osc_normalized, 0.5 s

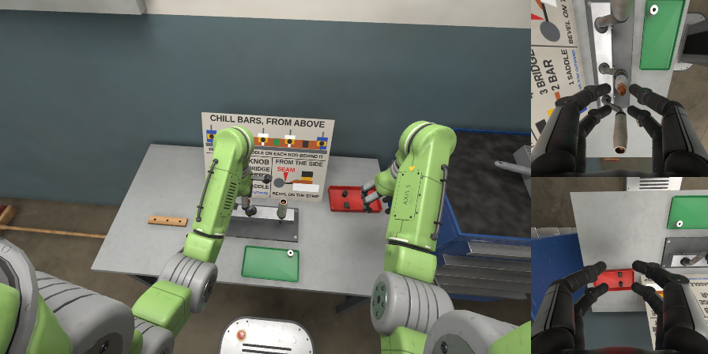R 464 -283 1042, 0 0 -100, -1 100 0, 35, tips 18 -26 146, 18 26 146, -18 26 146, -18 -25 146. L 480 111 983, 0 0 -100, -100 3 0, 24, tips 19 20 147, 18 -20 146, -18 -20 147, -18 20 147. Base. Head 5 55. Camera 105 6 1652, 57 5 -82, 9 -100 0

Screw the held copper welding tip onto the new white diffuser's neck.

[0.000, 0.000, 0.000, 0.000, 0.000, 0.000, 0.43, 0.000, 0.000, 0.000, 0.000, 0.000, 0.000, 0.000, 0.000, 0.000, 0.000, 0.000, 0.000, -0.032, -0.006, 0.001, 0.000, 0.001, 0.586, 0.61, 0.000, 0.000, 0.000, 0.000, 0.000, 0.000, 0.000, 0.000, 0.000, 0.000, 0.000, 0.000, 0.000, 0.000, 0.000, 0.000, 0.000]
